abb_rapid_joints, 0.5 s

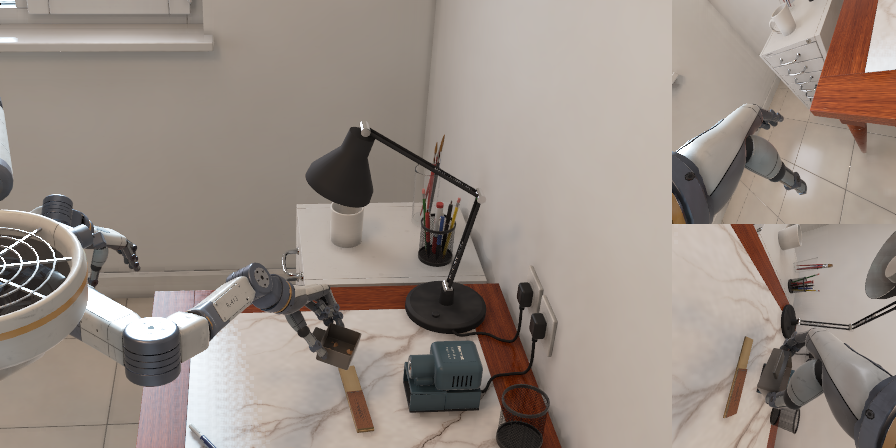R joints 47 101 -54 115 55 -42 -1, 434 -460 130, 25 -58 -77, 91 41 -1, 69, tips 15 4 124, 24 88 125, 6 89 125, -10 43 56, -22 42 51. L joints 28 26 -43 136 12 -111 53, 371 80 40, 0 0 -100, -100 0 0, 96, tips 15 12 123, 21 -106 124, 4 -106 125, -13 -107 122, -28 -104 102. Torso joints 446. Camera -666 -1366 1252, 66 54 -53, 65 -76 3
T_ROB_R: MoveAbsJ [47.2,100.7,-53.9,115.0,54.9,-42.1,-1.4], vmax, fine, tool0;
T_ROB_R: g_MoveTo 69.3;
T_ROB_R: Set_thumb [15.1,4.1,124.4];
T_ROB_R: Set_index [24.1,88.2,125.2];
T_ROB_R: Set_middle [6.3,88.6,125.4];
T_ROB_R: Set_ring [-9.7,43.1,55.7];
T_ROB_R: Set_little [-22.0,41.8,50.7];
T_ROB_L: MoveAbsJ [27.5,26.1,-43.4,136.4,12.5,-110.7,52.7], vmax, fine, tool0;
T_ROB_L: g_MoveTo 96.0;
T_ROB_L: Set_thumb [15.1,12.0,123.1];
T_ROB_L: Set_index [21.1,-105.7,124.2];
T_ROB_L: Set_middle [4.0,-106.2,125.3];
T_ROB_L: Set_ring [-12.5,-106.9,121.5];
T_ROB_L: Set_little [-28.1,-104.4,102.2];
Set_torso [446.5];

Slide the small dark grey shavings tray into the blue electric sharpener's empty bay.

T_ROB_R: MoveAbsJ [47.0,96.8,-53.3,88.8,106.7,-33.0,-69.5], vmax, fine, tool0;
T_ROB_R: g_MoveTo 54.3;
T_ROB_R: Set_thumb [15.2,19.2,124.3];
T_ROB_R: Set_index [22.8,80.0,125.2];
T_ROB_R: Set_middle [6.2,81.5,124.9];
T_ROB_R: Set_ring [-9.8,43.6,55.4];
T_ROB_R: Set_little [-21.6,41.9,50.4];
T_ROB_L: MoveAbsJ [27.5,26.0,-43.4,136.4,12.4,-110.8,52.7], vmax, fine, tool0;
